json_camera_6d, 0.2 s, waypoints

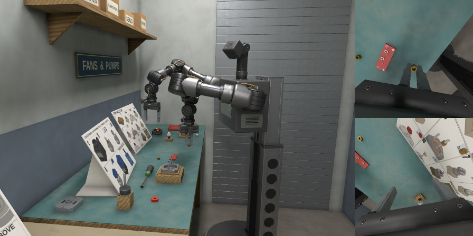R -170 11 1865, 0 98 19, -83 -11 54, 94. L 70 157 1690, 0 98 19, 98 -3 17, 15. Base. Camera 1344, 0 -98 -19
{"right": {"position": [-0.170, 0.011, 1.865], "rotation": [-0.552, 0.154, -0.820, -0.834, -0.106, 0.541], "gripper": 0.094}, "left": {"position": [0.070, 0.157, 1.690], "rotation": [-0.176, -0.183, 0.967, 0.984, -0.032, 0.173], "gripper": 0.015}, "base": [0.000, 0.000, 0.000]}

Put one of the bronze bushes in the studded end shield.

{"right": {"position": [-0.170, 0.011, 1.865], "rotation": [-0.555, 0.164, -0.816, -0.832, -0.112, 0.544], "gripper": 0.094}, "left": {"position": [0.070, 0.153, 1.684], "rotation": [-0.184, -0.184, 0.965, 0.983, -0.032, 0.182], "gripper": 0.000}, "base": [0.000, 0.000, -0.001]}
